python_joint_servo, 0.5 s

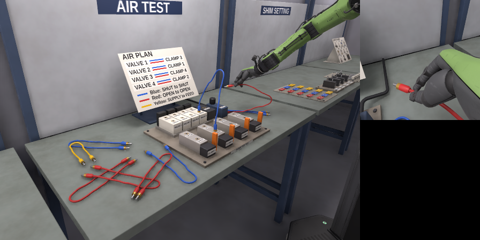R joints -34 65 103 -63 155, 361 -577 1005, 58 -13 -81, -19 -98 3, 0, tips 21 41 125, 21 59 127, 6 33 91, -10 41 108. Torso joints 889. Base. Camera 1030 623 1361, -25 -88 -39, -96 27 0
arm.servo_j([-0.600, 1.139, 1.799, -1.105, 2.706])
arm.gripper.move(0.000)
arm.move_thumb(0.021, 0.041, 0.125)
arm.move_index(0.021, 0.059, 0.127)
arm.move_middle(0.006, 0.033, 0.091)
arm.move_ring(-0.010, 0.041, 0.108)
torso.move(0.889)
base.move(0.000, 0.000, 0.000)

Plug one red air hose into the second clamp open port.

arm.servo_j([-0.614, 1.171, 1.771, -1.022, 2.609])
arm.move_thumb(0.020, 0.048, 0.122)
arm.move_index(0.021, 0.054, 0.125)
arm.move_ring(-0.011, 0.039, 0.106)
